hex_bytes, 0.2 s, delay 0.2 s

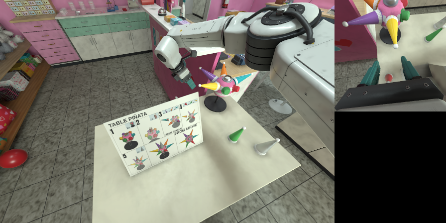R 122 385 500, 57 81 13, 38 -11 -92, 59. Base. Head -20 52. Camera 1398, 0 79 62, 100 0 0

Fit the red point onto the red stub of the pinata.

6297A885F85574D8555E9800800800800800
